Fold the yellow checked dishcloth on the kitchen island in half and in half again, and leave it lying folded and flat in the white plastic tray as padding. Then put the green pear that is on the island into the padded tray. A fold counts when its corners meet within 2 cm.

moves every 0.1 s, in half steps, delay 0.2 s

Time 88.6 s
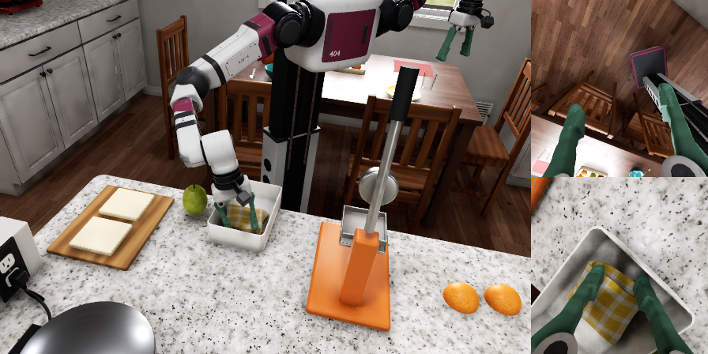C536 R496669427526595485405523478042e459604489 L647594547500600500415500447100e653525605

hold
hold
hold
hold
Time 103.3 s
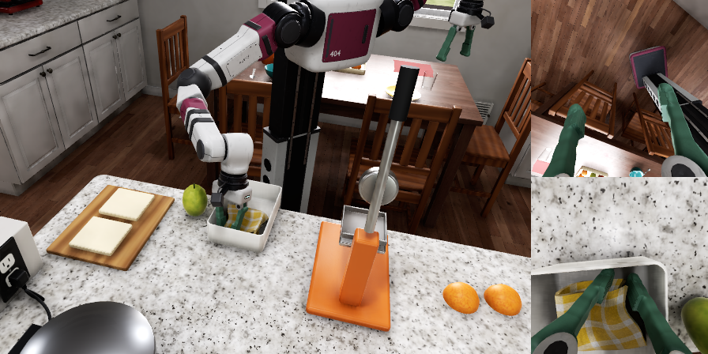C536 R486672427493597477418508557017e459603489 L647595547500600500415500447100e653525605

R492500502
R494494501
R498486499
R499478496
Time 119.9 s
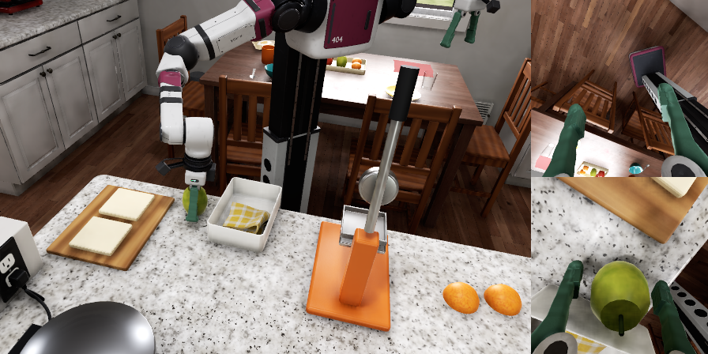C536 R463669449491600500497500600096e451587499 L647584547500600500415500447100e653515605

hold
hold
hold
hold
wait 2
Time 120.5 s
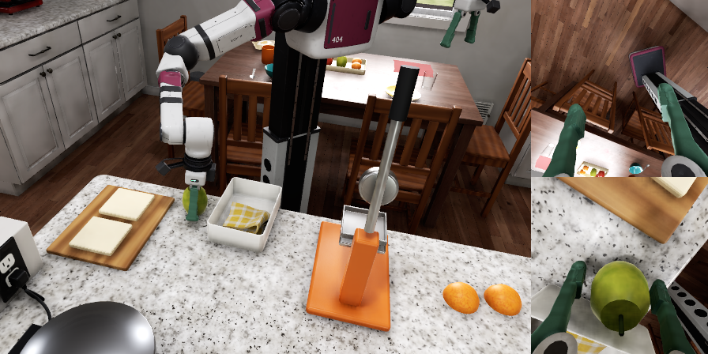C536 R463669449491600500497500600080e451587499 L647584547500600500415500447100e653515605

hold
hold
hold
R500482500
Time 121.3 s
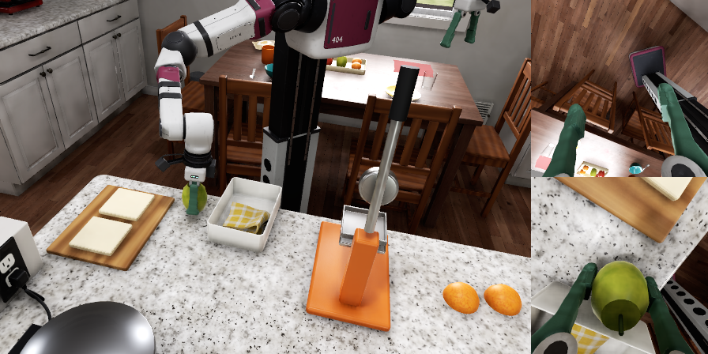C536 R463663448491600499497500600062e449577497 L647584547500600500415500447100e653515605

R561460488500506500500
R580482483502510500500
R588494481502510500500
R589500479500508500500
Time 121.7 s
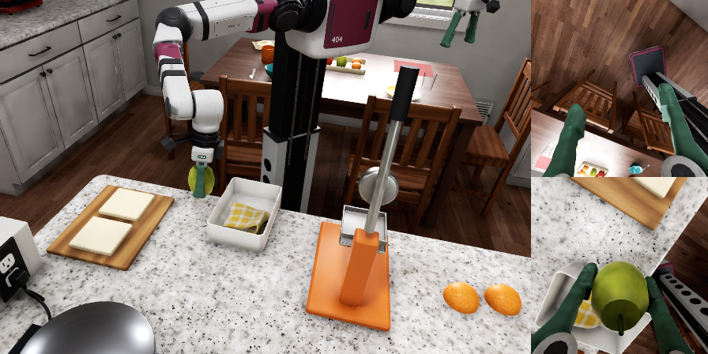C536 R472651447490600500500501600061e450573492 L647584547500600500415500447100e653515605

R590500481500508500500
R587504483500510498500
R579514485500508498500
R557530488500506500500
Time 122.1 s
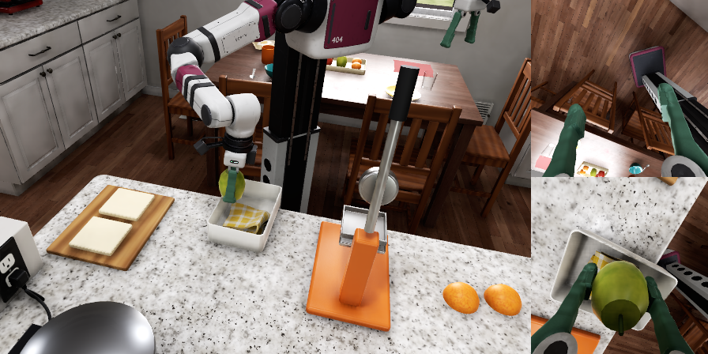C536 R492651442491600501507500600061e460591486 L647584547500600500415500447100e653515605

R525544494
R506544501
R500534502
R500524502
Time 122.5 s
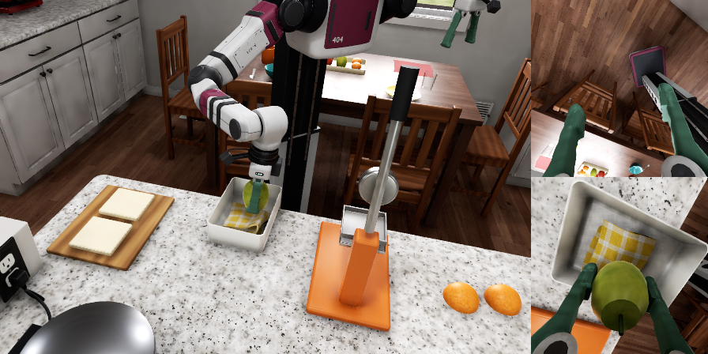C536 R502659440490600502511499599061e468602485 L647585547500600500415500447100e653515605

R501520504
R503512503
R502506501
hold
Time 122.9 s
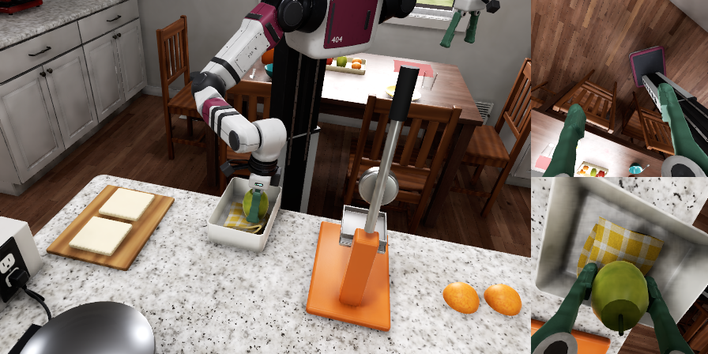C536 R502664440491600501511500599061e470605486 L647584547500600500415500447100e653515605

hold
R500502500500500500519
hold
hold
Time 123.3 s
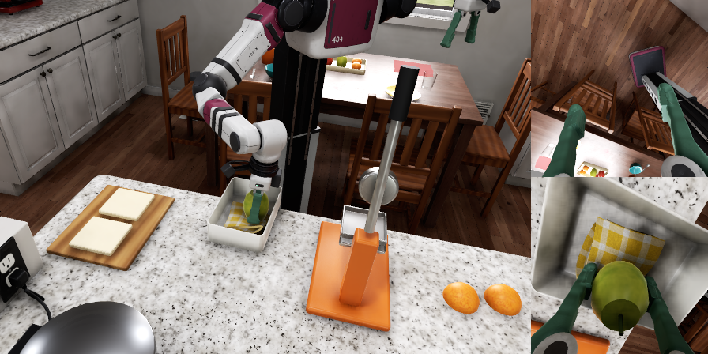C536 R502664440491600501511500599061e470605486 L647584547500600500415500447100e653515605

hold
hold
hold
hold
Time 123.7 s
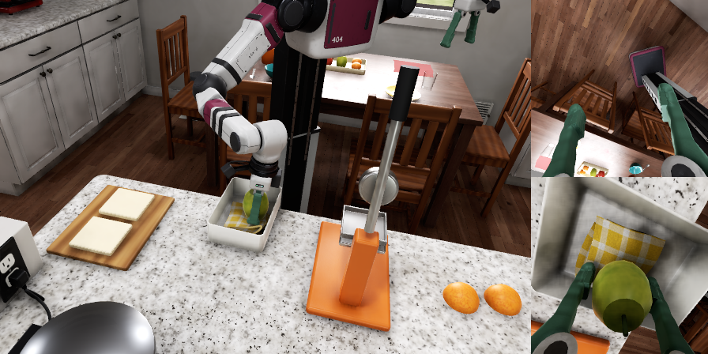C536 R502665440491600501511500599075e470605486 L647584547500600500415500447100e653515605

hold
R500494500
R500474500
R502450500
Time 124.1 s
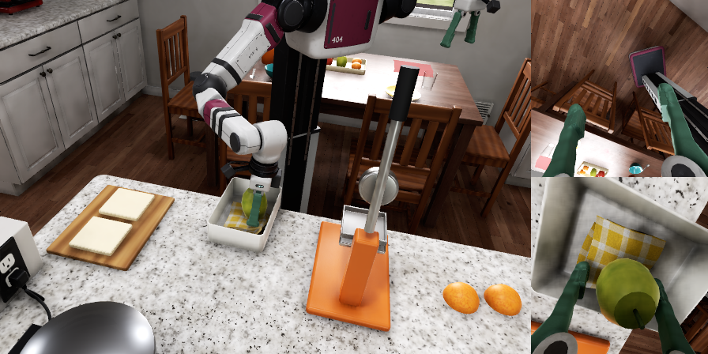C536 R502664440491600501511500599080e470605486 L647584547500600500415500447100e653515605

R504438499
R501436496500498502500
R489432486501490506500
R476428475500484510500
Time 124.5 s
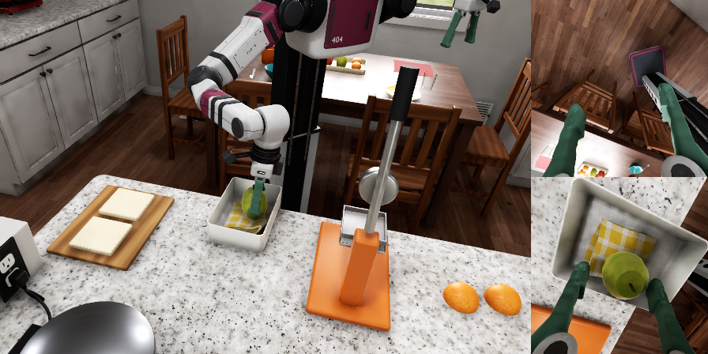C536 R503652440490599500510501599080e467597482 L647584547500600500415500447100e653515605

R467430465501480514500
R464436463502478516500
R478460476500486510500
R492486494
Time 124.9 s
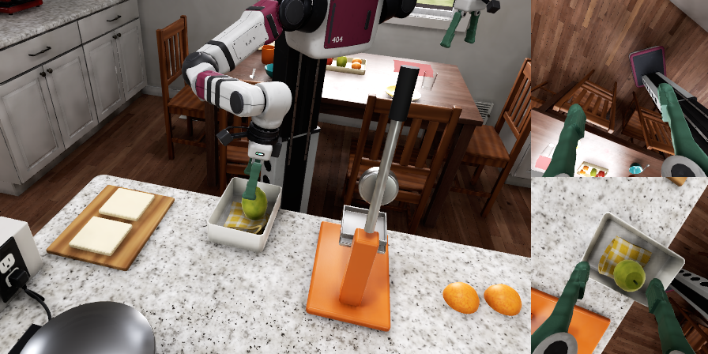C536 R496637433481598499496500600080e466587476 L647584547500600500415500447100e653515605

hold
hold
hold
hold
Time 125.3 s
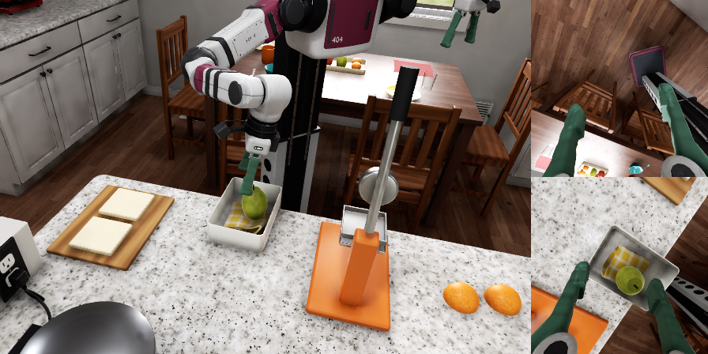C536 R495635432479598499494500600080e466586476 L647584547500600500415500447100e653515605

hold
hold
hold
hold
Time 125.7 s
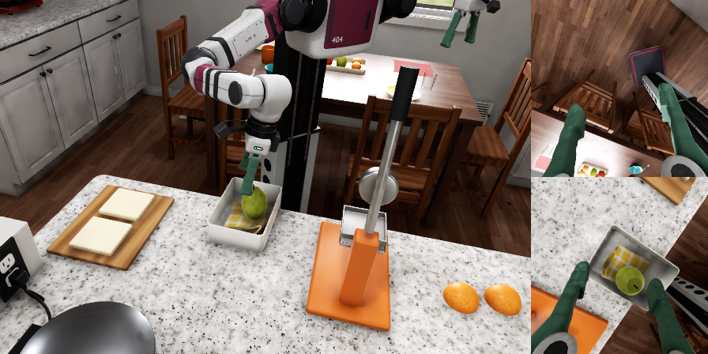C536 R495635432479598499494500600080e466586476 L647584547500600500415500447100e653515605

hold
hold
hold
hold
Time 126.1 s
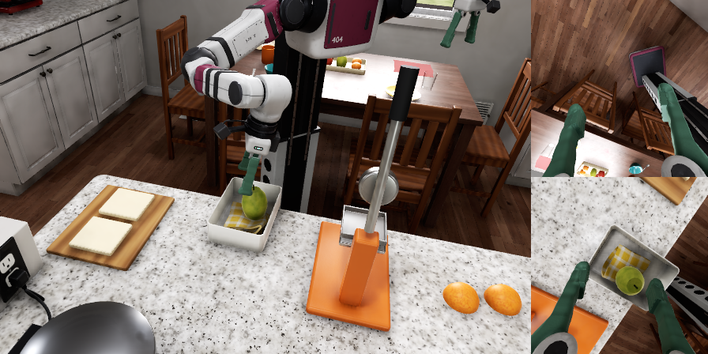C536 R495635432479598499494500600080e466586476 L647584547500600500415500447100e653515605

done
